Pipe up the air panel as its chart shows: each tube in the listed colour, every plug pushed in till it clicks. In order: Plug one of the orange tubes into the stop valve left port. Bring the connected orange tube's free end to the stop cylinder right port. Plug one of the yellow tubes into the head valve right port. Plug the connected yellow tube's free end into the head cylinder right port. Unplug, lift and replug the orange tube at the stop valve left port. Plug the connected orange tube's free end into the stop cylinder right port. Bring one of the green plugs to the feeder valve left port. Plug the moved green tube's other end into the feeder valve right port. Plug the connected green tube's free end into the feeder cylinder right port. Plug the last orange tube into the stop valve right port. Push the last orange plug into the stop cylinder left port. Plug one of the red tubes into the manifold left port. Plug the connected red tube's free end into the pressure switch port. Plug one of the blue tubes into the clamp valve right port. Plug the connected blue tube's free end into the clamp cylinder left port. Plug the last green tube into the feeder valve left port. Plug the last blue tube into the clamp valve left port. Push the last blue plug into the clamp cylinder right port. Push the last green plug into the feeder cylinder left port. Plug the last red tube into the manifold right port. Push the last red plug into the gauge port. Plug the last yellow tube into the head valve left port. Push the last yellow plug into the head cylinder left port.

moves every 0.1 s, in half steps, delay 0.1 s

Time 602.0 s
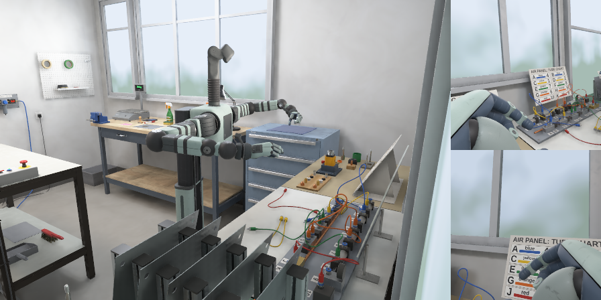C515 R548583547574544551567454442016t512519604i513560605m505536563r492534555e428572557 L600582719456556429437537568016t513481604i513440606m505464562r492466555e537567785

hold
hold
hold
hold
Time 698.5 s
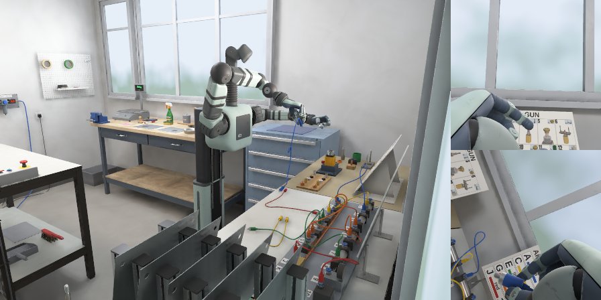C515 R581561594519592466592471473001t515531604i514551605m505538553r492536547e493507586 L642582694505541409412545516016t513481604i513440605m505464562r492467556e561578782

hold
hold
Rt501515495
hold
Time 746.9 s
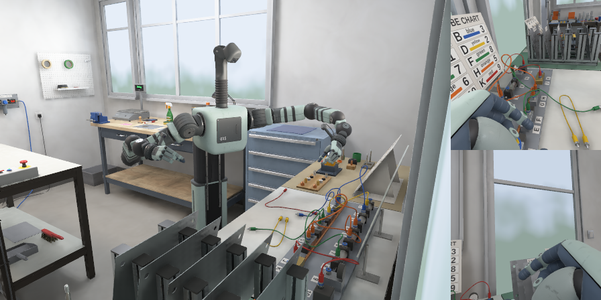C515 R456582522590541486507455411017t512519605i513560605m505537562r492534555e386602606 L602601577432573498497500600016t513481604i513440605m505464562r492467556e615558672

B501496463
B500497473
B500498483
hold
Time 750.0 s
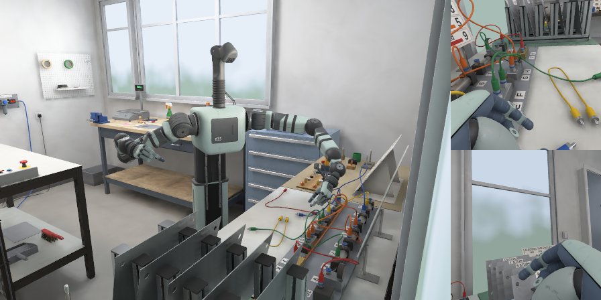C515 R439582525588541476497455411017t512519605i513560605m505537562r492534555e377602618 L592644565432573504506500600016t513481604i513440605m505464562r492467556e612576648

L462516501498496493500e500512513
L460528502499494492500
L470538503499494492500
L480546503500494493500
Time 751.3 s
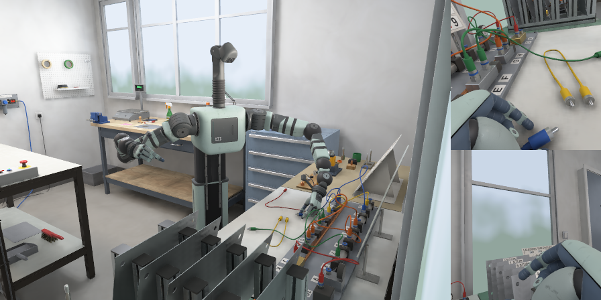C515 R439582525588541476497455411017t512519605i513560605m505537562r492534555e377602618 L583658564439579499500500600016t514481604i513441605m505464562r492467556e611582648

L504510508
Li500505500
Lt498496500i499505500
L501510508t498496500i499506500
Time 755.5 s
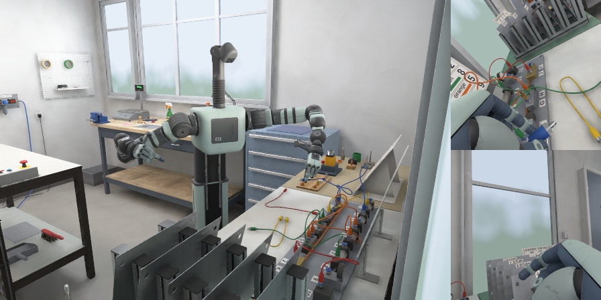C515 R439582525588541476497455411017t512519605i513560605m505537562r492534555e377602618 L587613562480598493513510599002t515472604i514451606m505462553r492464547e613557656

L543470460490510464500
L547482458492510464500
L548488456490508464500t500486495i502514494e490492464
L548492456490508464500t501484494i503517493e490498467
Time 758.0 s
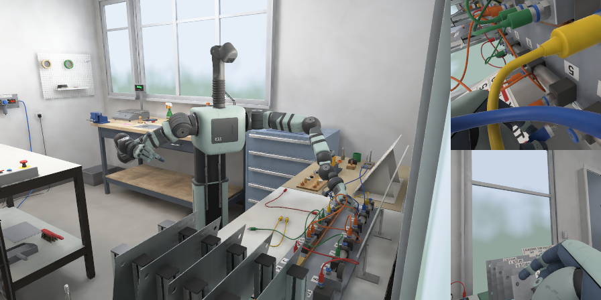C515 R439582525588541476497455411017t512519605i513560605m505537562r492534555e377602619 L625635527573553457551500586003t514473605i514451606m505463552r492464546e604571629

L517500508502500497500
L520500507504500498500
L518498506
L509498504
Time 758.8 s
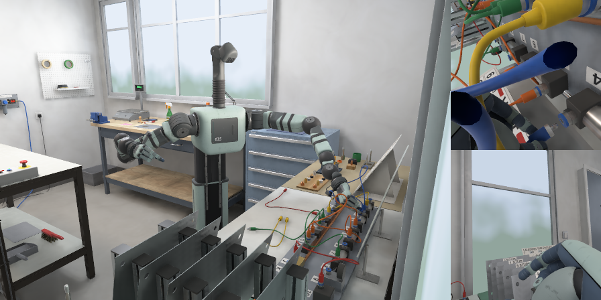C515 R439582525588541476497455411017t512519605i513560605m505537562r492534555e377602619 L629635528573553458551497586003t514473605i514451606m505463552r492464546e604570629

L497510508492500491500
L499508504
L500506503497500500500
L498504503
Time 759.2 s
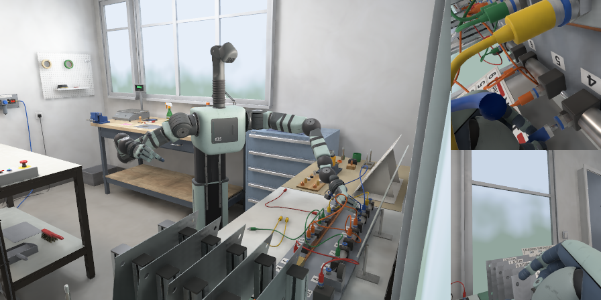C515 R439582525588541476497455411017t512519605i513560605m505537562r492534555e377602619 L629637529576546455551500586003t513472605i513452606m505463552r492464546e604573630

L496504505499500502500
L498504506
Lt502484495i503517494
Lt502481493i504520492
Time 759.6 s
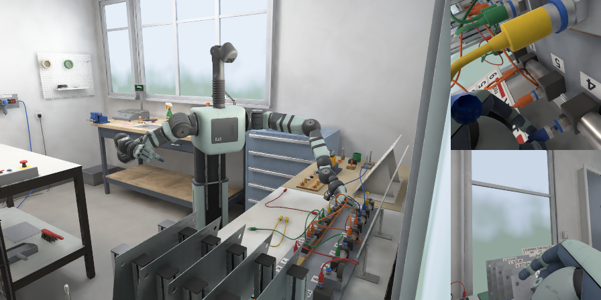C515 R439582525588541476497455411017t512519605i513560605m505537562r492534555e377602619 L628637529576546454551501586003t512472605i513451606m505463552r492464546e604573630

Lt502478492i504522490
Lt503475490i505526488
Lt503472487i506529484
L502504504497500500500t504470486i506531483
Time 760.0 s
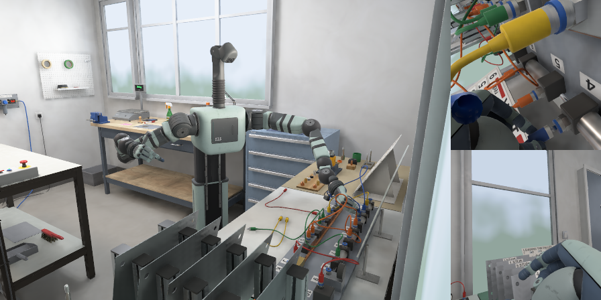C515 R439582525588541476497455411017t512519605i513560605m505537562r492534555e377602618 L628638529576546454551501586002t512471605i513451606m505463552r492464546e604574630

L504508505496500502500
L505512506495500504500
L504514505
L504512505499500502500
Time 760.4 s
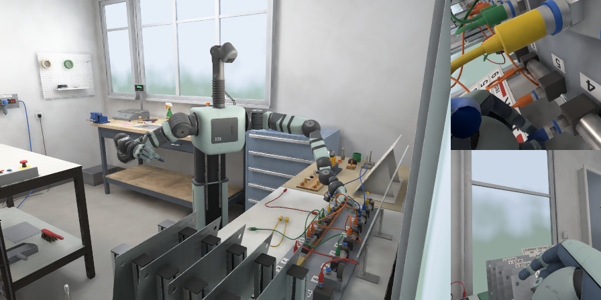C515 R439582525588541476497455411017t512519605i513560605m505537562r492534555e377602618 L628638529575546453551505586001t512471605i513451606m505463552r492464546e604575630

hold
hold
L505514506502500501500
L505518506498500503500
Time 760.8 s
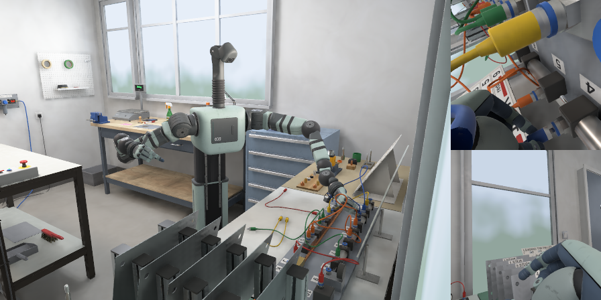C515 R439582525588541476497455411017t512519605i513560605m505537562r492534555e377602618 L628638529575545452551506586001t511471604i513451606m505463552r492464546e604576630

L505520506498500503500
L506522509500500503500
L506520509500500503500
hold
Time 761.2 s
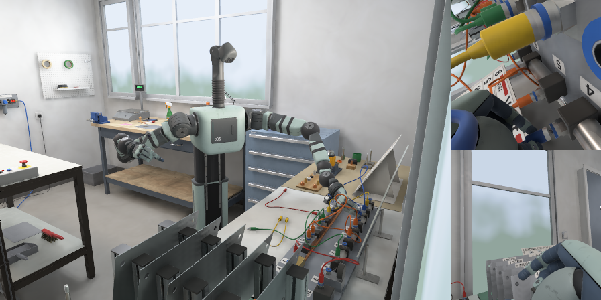C515 R439582525588541476497455411017t512519605i513560605m505537562r492534555e377602618 L628639528574545450551510585001t509470604i513451606m505463552r492464546e604577630

hold
L510522510
L510524513502500501500
L509524514
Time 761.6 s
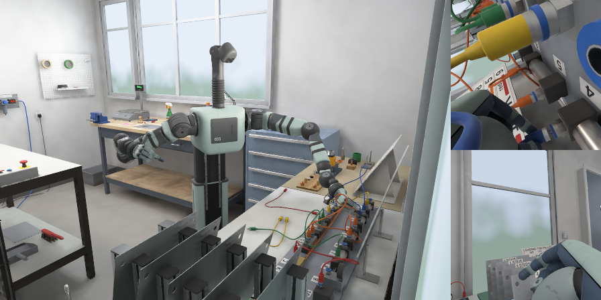C515 R439582525588541476497455411017t512519605i513560605m505537562r492534555e377602618 L628639528574545450551511585000t508469604i513450606m505463552r492464546e604578630

L510522513
L507522510
L507522508
L505522506e497512500
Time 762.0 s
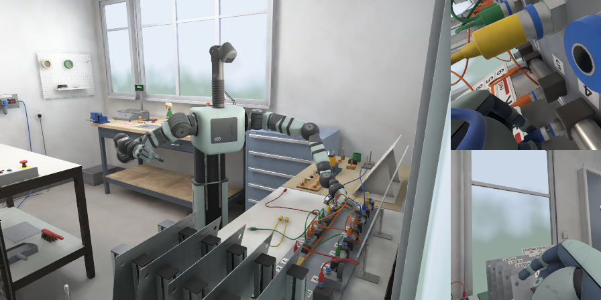C515 R439582525588541476497455411017t512519605i513560605m505537562r492534555e377602618 L629640529573545449551513585000t508469604i513450606m505463552r492464546e604579631

L505520506
hold
L508516509
hold
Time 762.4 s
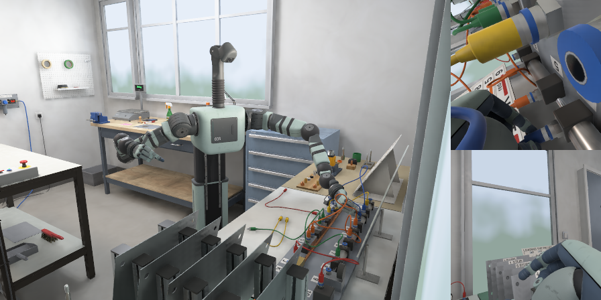C515 R439582525588541476497455411017t512519605i513560605m505537562r492534555e377602618 L628641529573545449551512585000t508469604i513450606m505463552r492464546e604580631

hold
hold
L504506505t505486495i503518493
L499498502t500501500i500501500
Li500499500
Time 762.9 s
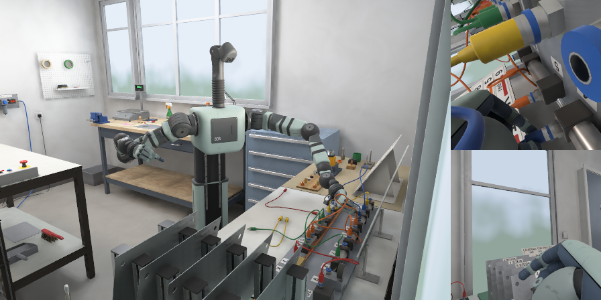C515 R439582525588541476497455411017t512519605i513560605m505537562r492534555e377602618 L628640529573546450551512585001t508470604i513450607m505463552r492464546e604579631

L500498503
L494490508t500499500i500499500
L485480513t500501500
L471462521t501504500i500496499
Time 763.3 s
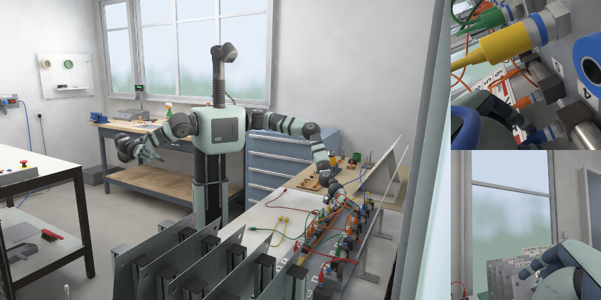C515 R439582524588541476497455411017t512519605i513560605m505537562r492534555e377602619 L627639530573546450551511585004t507471604i513448607m505463552r492464546e605576632

L466446525500498503500t503508500i500494499m500500502r500501504
L471434521505498514500t504510500i500492499m500501506e520456533
Re500500497 L481428515509496527500t504506500i500495499m500501504r500501504e516454535
L486430522512496534500t503504500m500501506r500501505
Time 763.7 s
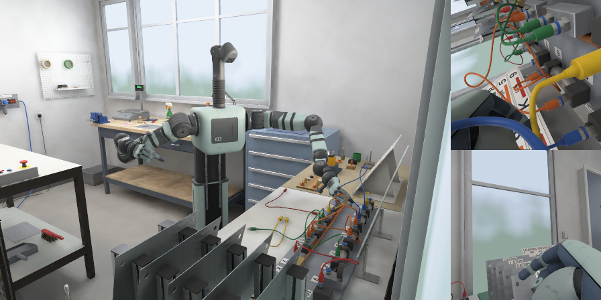C515 R439582525588541476497455411017t512519605i513560605m505537562r492534555e377602619 L621628534571552452549513586014t511479604i513441606m505463556r492465550e608569638

L487440533513496535500t501501500m500500505
L484462551513496535500m500500505r500501504
L481484564513494535500
L482502569513494535500
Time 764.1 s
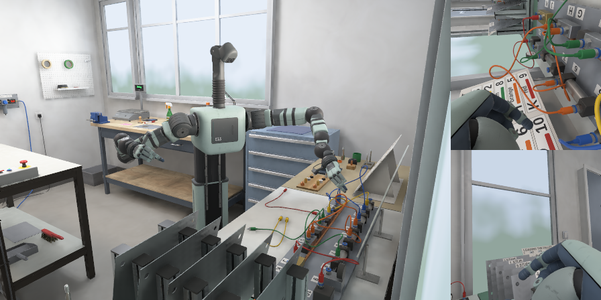C515 R439582525588541476497455411017t512519605i513560605m505537562r492534555e377602618 L617618542555574460542516589017t512481604i513440605m505464562r492466555e611560647

L483510568513496535500
L485514569513496535500
L485514569513496535500
L483514568513496535500
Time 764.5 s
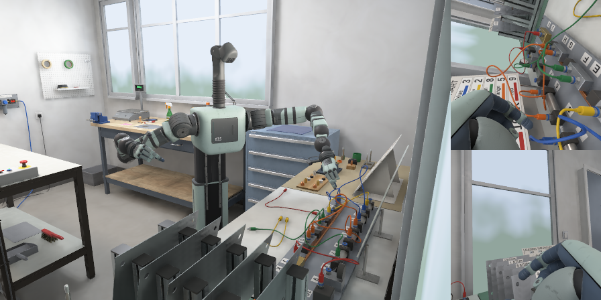C515 R439582525588541476497455411017t512519605i513560605m505537562r492534555e377602618 L612621558534589470534518592017t512481604i513440605m505464562r492466555e614560659

L483516568513496535500
L483516568512494537500
L485516566512494537500
L483518568513496535500
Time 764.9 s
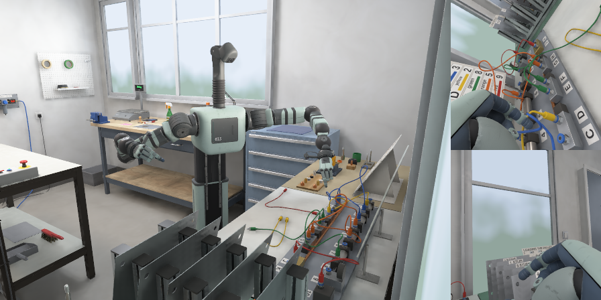C515 R439582525588541476497455411017t512519605i513560605m505537562r492534555e377602618 L608625572509597480526517595017t512481604i513440605m505464562r492466555e615562670

L485518569512496534500
L485518569512496534500
L483518568513496535500
L483518568513496535500
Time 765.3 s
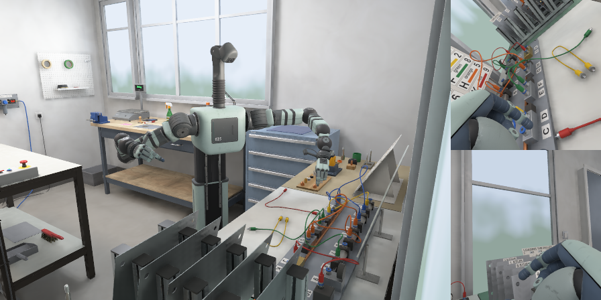C515 R439582525588541476497455411017t512519605i513560605m505537562r492534555e377602618 L603629588484598489518514597017t512481604i513440605m505464562r492466555e614566681

L483518568513496535500
L483518568513496535500
L483520568513496535500
L484520571513496535500
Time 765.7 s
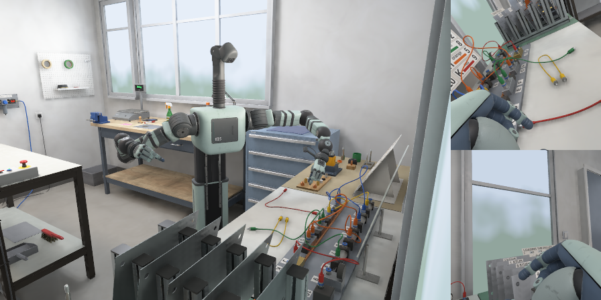C515 R439582525588541476497455411017t512519605i513560605m505537562r492534555e377602618 L599633602458591497512509599017t512481604i513440605m505464562r492466555e612570691

L483520568513494535500
L483520565512494534500
L485518559510496530500e492504524
L491510538507498518500
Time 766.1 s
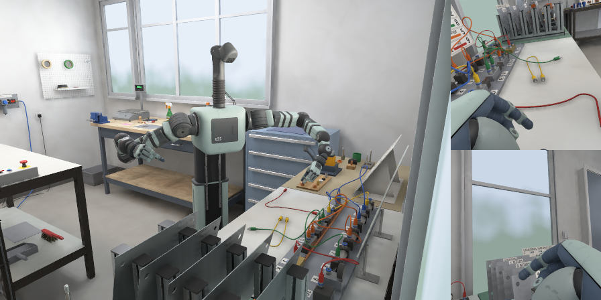C515 R439582525588541476497455411017t512519605i513560605m505537562r492534555e377602618 L594638618434575503506501600017t512481604i513440605m505464562r492466555e608574700

L496502512502500507500
hold
hold
hold
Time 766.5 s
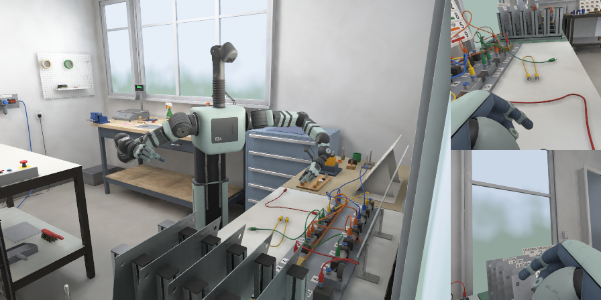C515 R439582525588541476497455411017t512519605i513560605m505537562r492534555e377602618 L593638620432573504506500600017t512481604i513440605m505464562r492466555e608574701

B503496500
B507489500
B513480500
L494498495 B518473500
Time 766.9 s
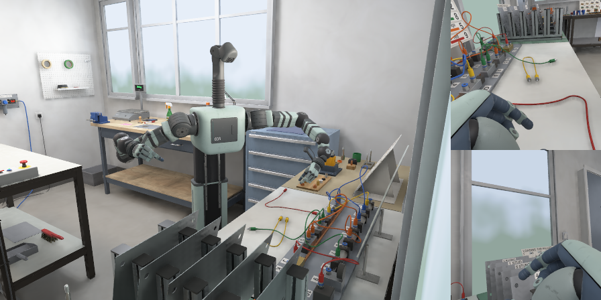C515 R437581522588541476497454411017t512519605i513560605m505537562r492534555e374602614 L591638616431573503506501600017t512481604i513440605m505464562r492466555e605574696

B523466501
B527459501
B530454501
B533450501
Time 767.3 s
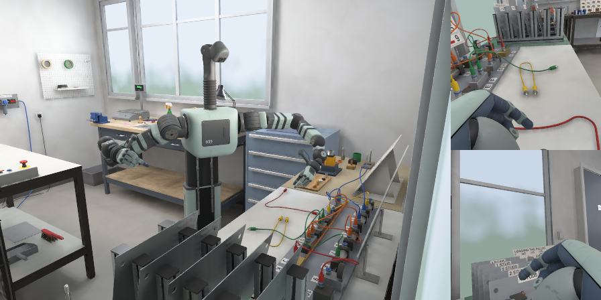C515 R427582506588541476497455411017t512519605i513560605m505537562r492534555e366602602 L581638601432573504506501600017t512481604i513440605m505464562r492466555e597574684

B535447501
B537444501
B537443500
B537443500
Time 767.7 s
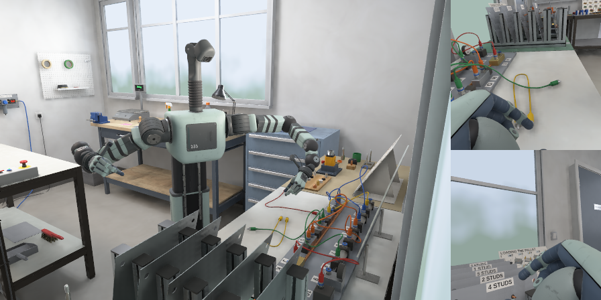C515 R410582479588541476497455411017t512519605i513560605m505537562r492534555e347602572 L563638575432573503506500600017t512481604i513440605m505464562r492466555e577574655

B536445501
B535448501
B533451501
L502500504500500500500 B530455501
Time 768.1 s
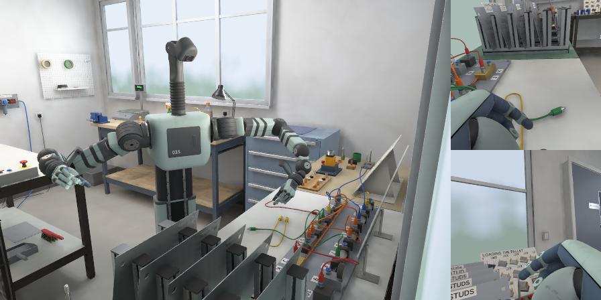C515 R396582458588541477497455411017t512519605i513560605m505537562r492534555e335602554 L549638554432573503505500600017t512481604i513440605m505464562r492466555e565574638

B526461501
B521468500
B517475500
B512482500
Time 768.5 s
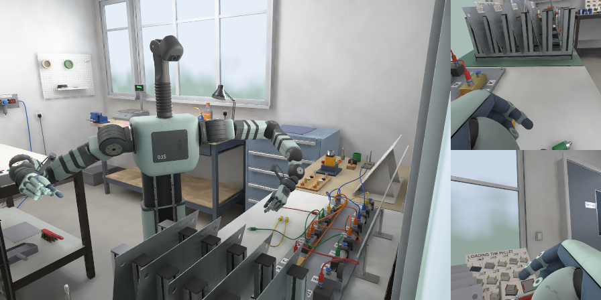C515 R385582441588541477498455411017t512519605i513560605m505537562r492534555e324602537 L538638538432573504505500600017t512481604i513440605m505464562r492466555e553574621

B506490500
hold
hold
hold
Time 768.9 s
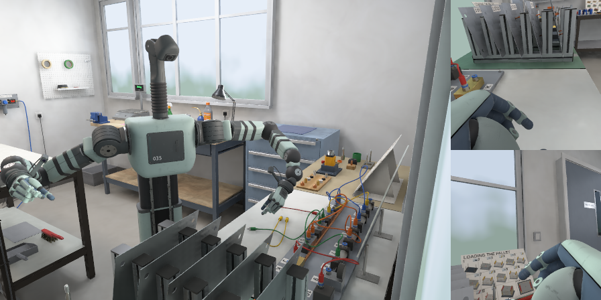C515 R383582438588541477498455411017t512519605i513560605m505537562r492534555e320602532 L536638535432573503505500600017t512481604i513440605m505464562r492466555e550574616

hold
hold
hold
hold
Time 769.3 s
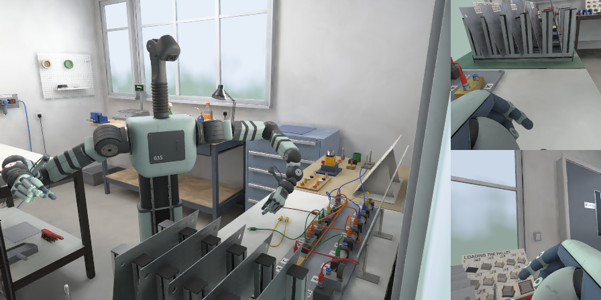C515 R383582438588541477498455411017t512519605i513560605m505537562r492534555e320602531 L536638535432573504505500600017t512481604i513440605m505464562r492466555e550574616

hold
hold
hold
L508528503
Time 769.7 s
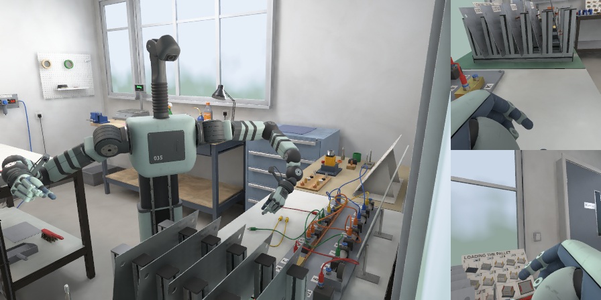C515 R383582438588541477498455411017t512519605i513560605m505537562r492534555e320602531 L536638535432573503505500600017t512481604i513440605m505464562r492466555e550574616

L512556507
L509560504
L503548502
L498526503
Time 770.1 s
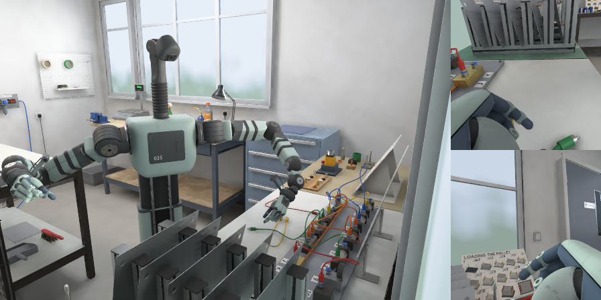C515 R383582438588541477498455411017t512519605i513560605m505537562r492534555e320602531 L538649535432573504505500600017t512481604i513440605m505464562r492466555e552573611

L498508503
hold
hold
L474504501501496496500
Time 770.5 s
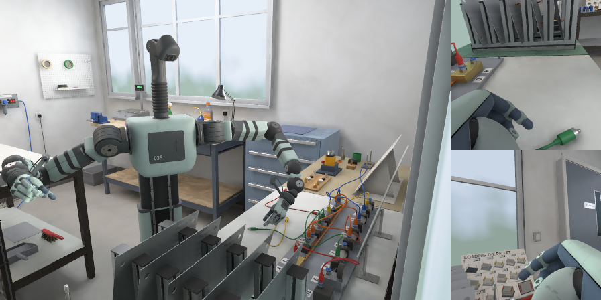C515 R383582438588541477498455411017t512519605i513560605m505537562r492534555e320602531 L538651536432573503505500600017t512481604i513440605m505464562r492466555e553573609

L453510499500492490500
L450518500498490489500
L459528501498492489500
L476526502
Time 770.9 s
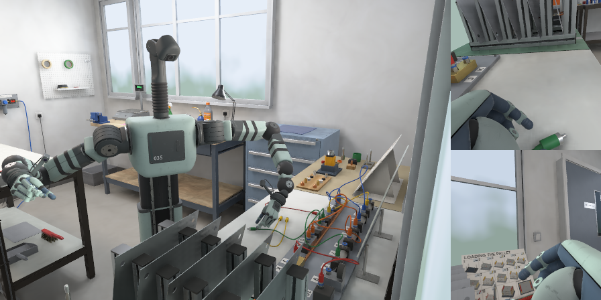C515 R383582439588541477498455411017t512519605i513560605m505537562r492534555e320602531 L529655535438578500499500600017t512481604i513440605m505464562r492466555e551574613

L490520500500498497500
hold
hold
L499500504t500499500i500501500
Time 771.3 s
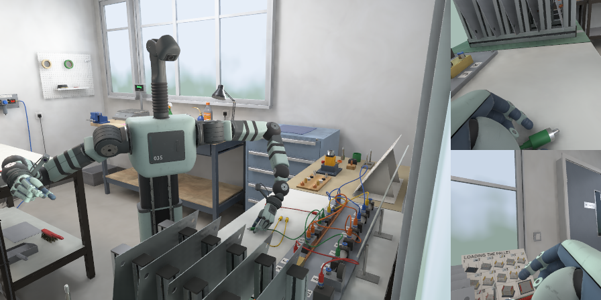C515 R383582438588541477498455411017t512519605i513560605m505537562r492534555e320602531 L528658535439579499498500600017t513481604i513440605m505464562r492466555e552574612

Lt500493499i500506499m500500499r500500499
Lt500493499i501507499m500500497r500500497
hold
L500500500t500495499i501505499m500500497
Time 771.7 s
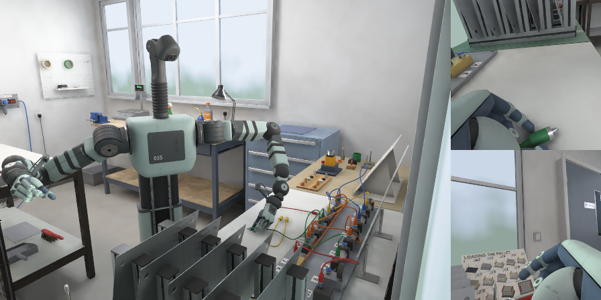C515 R383582438588541477498455411017t512519605i513560605m505537562r492534555e320602531 L528658535439579499498500600008t514476603i514445604m505464560r492466553e552574612

L500502500t500494499i500506499m500500497r500500498
L500502500t500492498i500507498r500500498
Lt499495499i500504499m500500497r500500498
Lt499494498i500505498r500500498
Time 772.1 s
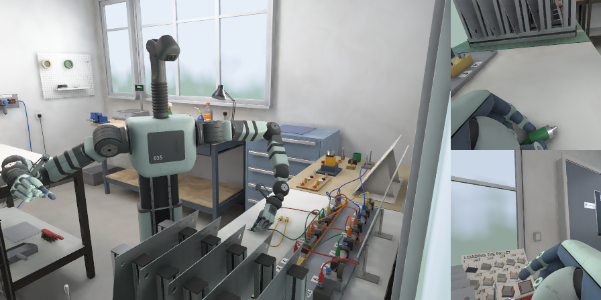C515 R383582438588541477498455411017t512519605i513560605m505537562r492534555e320602531 L528658535439579499499500600003t514472603i514449604m505464557r492466551e552574611

Lt499491498i501508498m500500497r500500498
Lt500490497i502509497r500499498
Lm500499498
L499502502t500487496i502512496r500499499
Lm500499499r500499499
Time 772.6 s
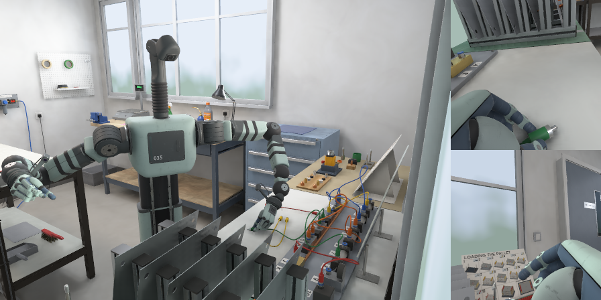C515 R383582438588541477498455411017t512519605i513560605m505537562r492534555e320602531 L528658535439579499499500600002t514471603i514450604m506464554r492465548e552574611

hold
hold
L499492502t499486495i501514495r500499499
L499482502i502515494
